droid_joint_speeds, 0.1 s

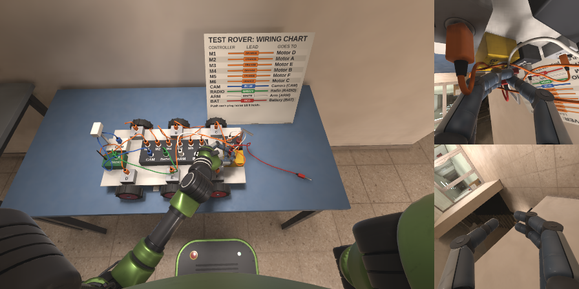R joints 89 15 118 -12 -34 -145, 107 -862 1210, 20 -87 -44, 39 49 -78, 26, tips 0 -22 146, 12 21 147, -12 21 147. L joints -38 -16 118 136 40 98, 469 -53 944, 51 -62 -60, 85 47 24, 0, tips 0 7 144, 12 3 142, -12 -15 147. Torso joints 659. Base. Head -1 60. Camera 96 -3 1648, 50 -1 -87, -3 -100 0

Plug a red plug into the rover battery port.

[0.00, 0.00, 0.00, 0.00, 0.00, 0.00, 0.79, 0.000, 0.000, 0.000, 0.000, 0.000, 0.000, 0.000, 0.000, 0.000, 0.01, 0.00, -0.05, -0.04, -0.04, 0.05, 1.00, 0.000, -0.016, -0.011, 0.000, 0.015, -0.007, 0.000, 0.016, -0.006, -0.001, 0.000, 0.000, 0.00, 0.00, 0.00]
